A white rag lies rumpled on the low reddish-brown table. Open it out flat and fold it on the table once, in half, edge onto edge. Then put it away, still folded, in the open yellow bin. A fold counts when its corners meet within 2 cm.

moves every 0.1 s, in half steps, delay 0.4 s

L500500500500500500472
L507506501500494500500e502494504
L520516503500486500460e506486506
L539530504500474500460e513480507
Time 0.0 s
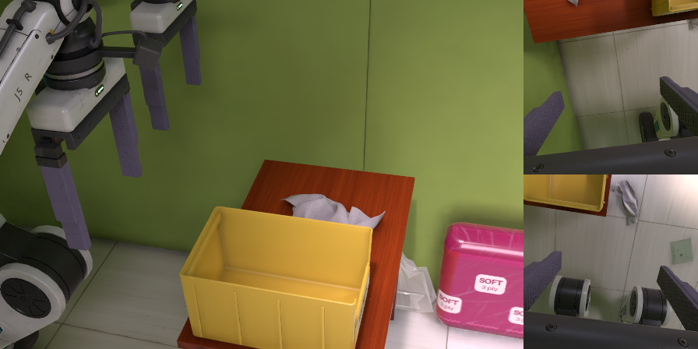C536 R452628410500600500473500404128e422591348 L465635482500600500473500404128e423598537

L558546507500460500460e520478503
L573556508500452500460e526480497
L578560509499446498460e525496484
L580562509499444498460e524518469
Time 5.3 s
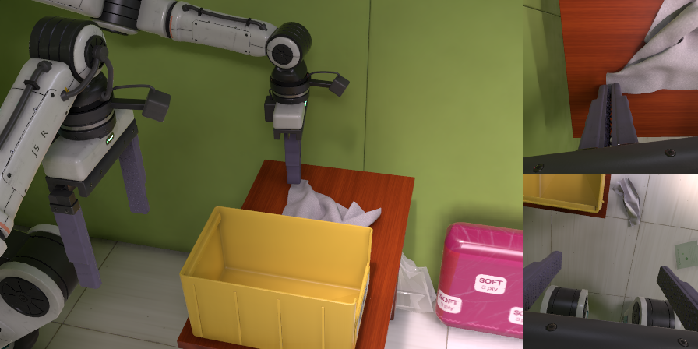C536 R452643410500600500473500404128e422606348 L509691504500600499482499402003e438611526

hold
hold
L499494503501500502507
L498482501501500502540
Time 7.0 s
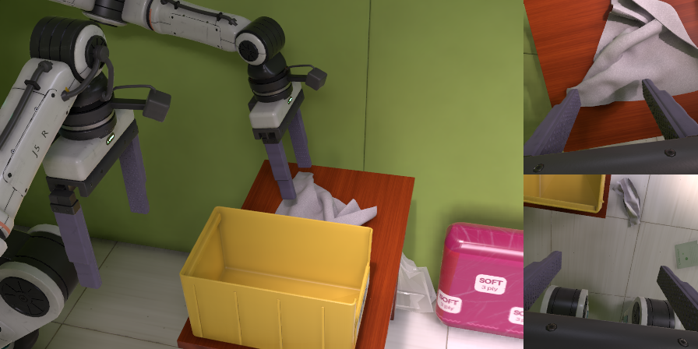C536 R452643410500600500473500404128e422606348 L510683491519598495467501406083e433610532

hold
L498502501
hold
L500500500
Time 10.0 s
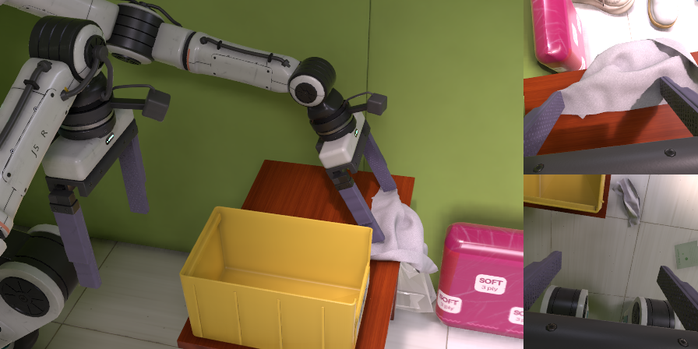C536 R452643410500600500473500404128e422606348 L546689475543589487472500404128e448615504

hold
hold
hold
hold
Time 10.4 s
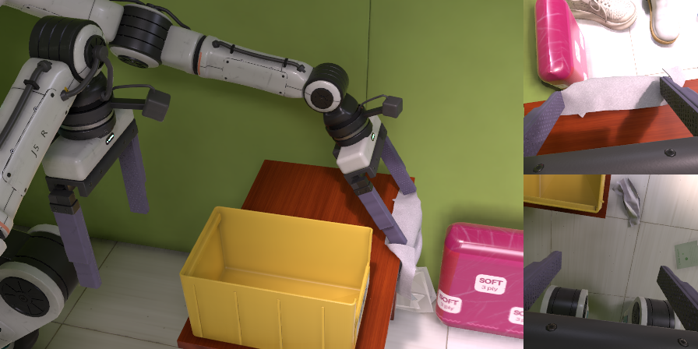C536 R452643410500600500473500404128e422606348 L555689472548586486472500404128e451613498

hold
hold
hold
hold
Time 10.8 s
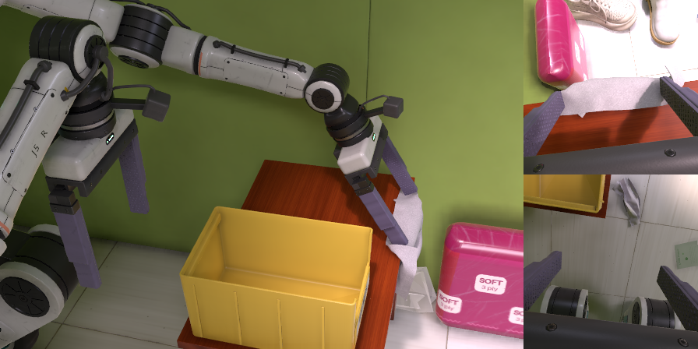C536 R452643410500600500473500404128e422606348 L555689472549586486472500404128e451613498

hold
hold
hold
hold
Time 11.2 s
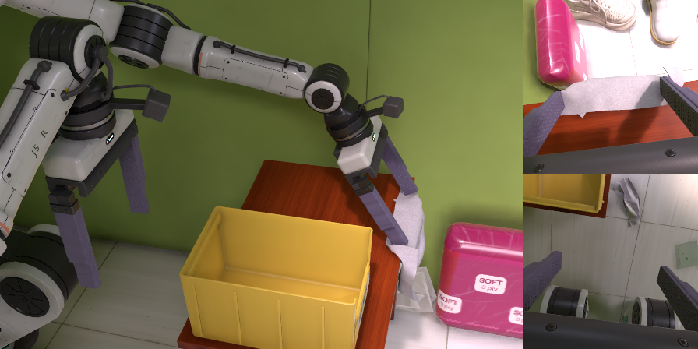C536 R452643410500600500473500404128e422606348 L555689472549586486472500404128e451613498

hold
hold
hold
hold
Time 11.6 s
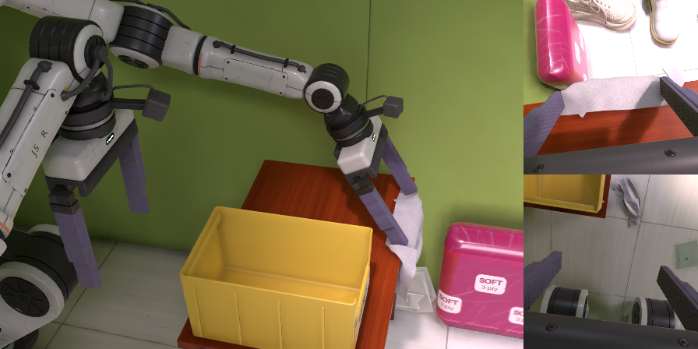C536 R452643410500600500473500404128e422606348 L555689472549586486472500404128e451613498

hold
hold
hold
hold
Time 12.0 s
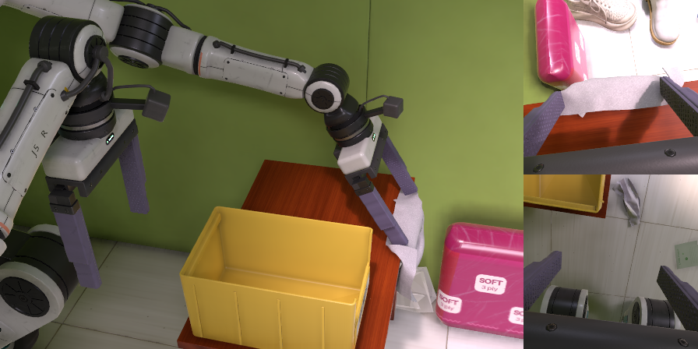C536 R452643410500600500473500404128e422606348 L555689472549586486472500404128e451613498

hold
hold
hold
hold
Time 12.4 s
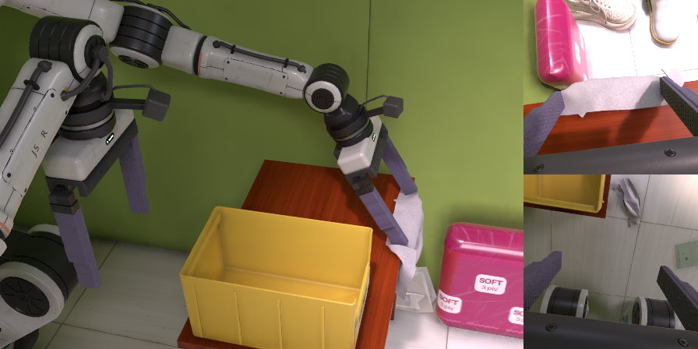C536 R452643410500600500473500404128e422606348 L555689472549586486472500404128e451613498

hold
L496508500
L486508503502498504500
L473510508502500508500
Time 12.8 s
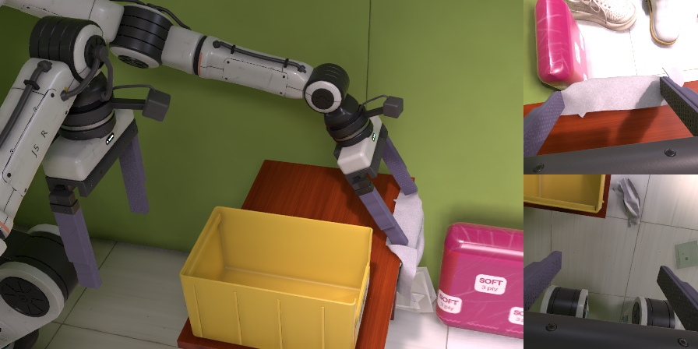C536 R452643410500600500473500404128e422606348 L555689472549586486472500404128e451613498

L456510515503500514500
L443510520505500518500
L433510523506500519500
L428510523506500519500e479502546
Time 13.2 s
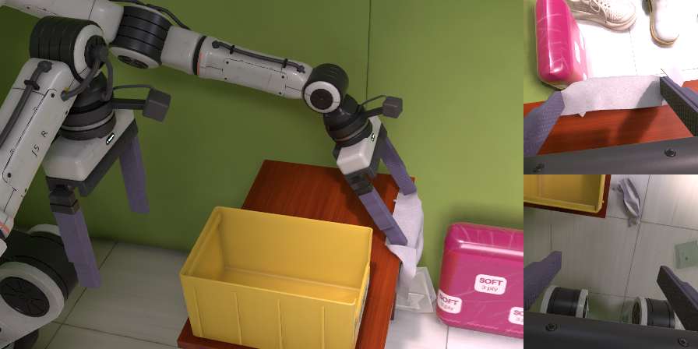C536 R452643410500600500473500404128e422606348 L554689472548587487473500404128e451614498

L430510522506500519500
L438510520505500518500
L462510514504500511500
L489510506
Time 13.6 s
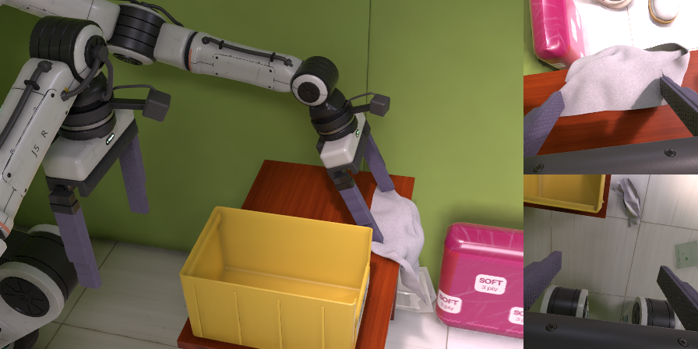C536 R452643410500600500473500404128e422606348 L546689475541591489473500404128e447616506

L519508497499502498500
L544508489497502490500
L559508483496500484500
L565506480495500482500
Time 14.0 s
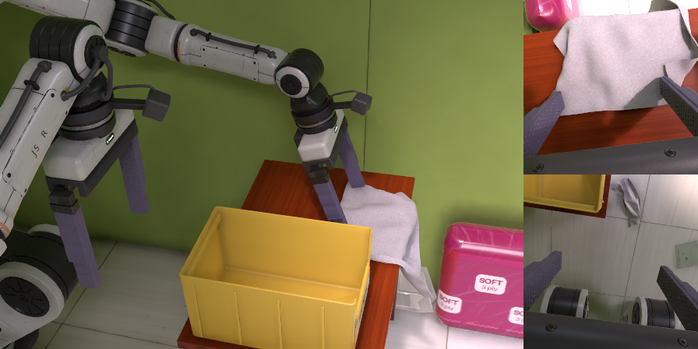C536 R452643410500600500473500404128e422606348 L533690479530595492473500404128e443616513

L565506480496500484500
L560508481496500484500
L545508487498500488500
L528508494498500492500
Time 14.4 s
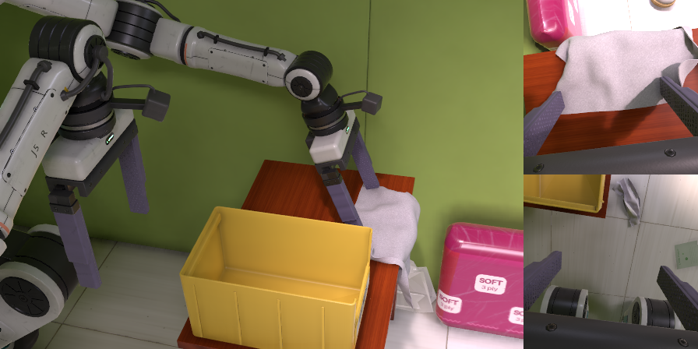C536 R452643410500600500473500404128e422606348 L541690477536593490473500404128e446615508

L514508497
hold
hold
hold
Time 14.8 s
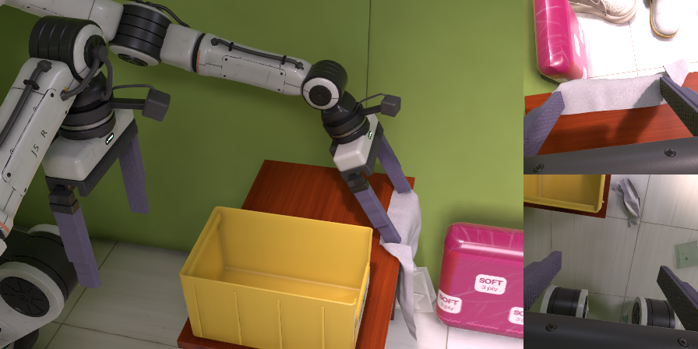C536 R452643410500600500473500404128e422606348 L553689473546588487472500404128e451613499

hold
hold
hold
hold
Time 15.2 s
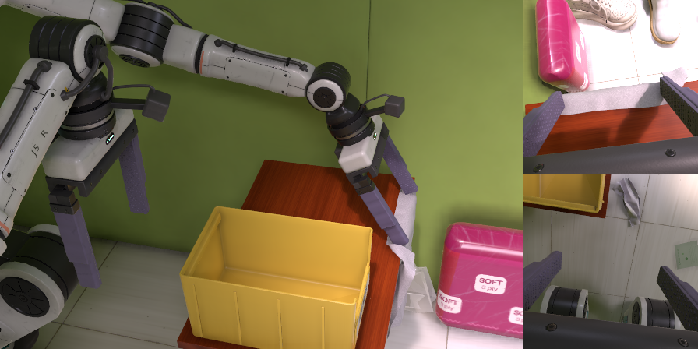C536 R452643410500600500473500404128e422606348 L556689472548587486472500404128e452613497

hold
hold
hold
hold
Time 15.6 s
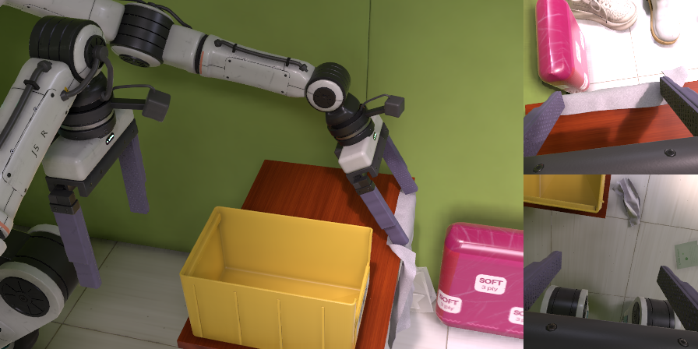C536 R452643410500600500473500404128e422606348 L556689472548587486472500404128e452613497

hold
hold
hold
hold
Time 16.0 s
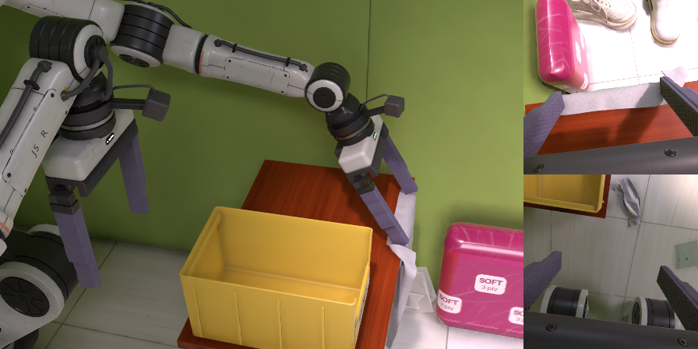C536 R452643410500600500473500404128e422606348 L556689472548587486472500404128e452613497

hold
hold
hold
hold
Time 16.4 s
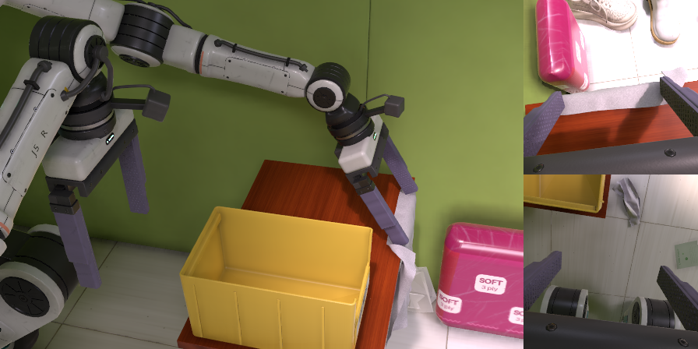C536 R452643410500600500473500404128e422606348 L556689472548587486472500404128e452613497

hold
hold
hold
hold
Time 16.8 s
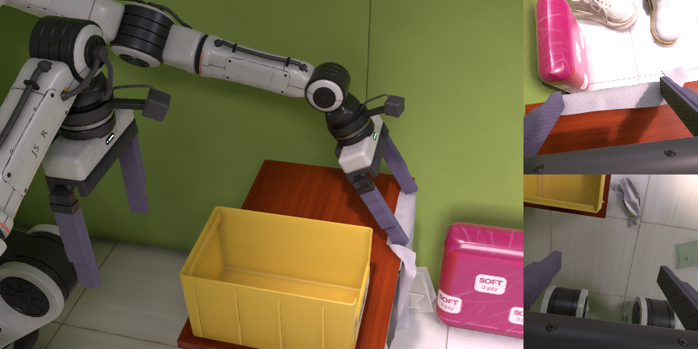C536 R452643410500600500473500404128e422606348 L556689472548587486472500404128e452613497

hold
hold
hold
hold
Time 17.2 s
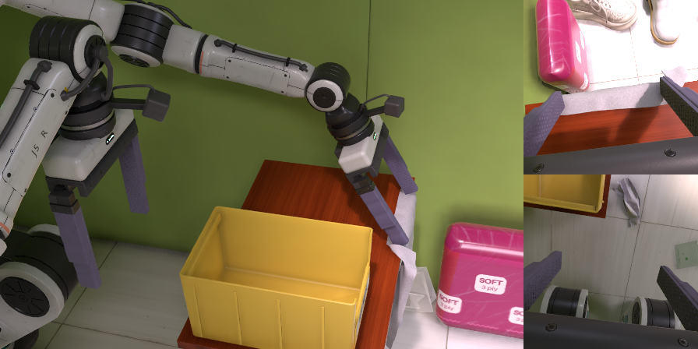C536 R452643410500600500473500404128e422606348 L556689472548586486472500404128e452613497

hold
hold
hold
hold
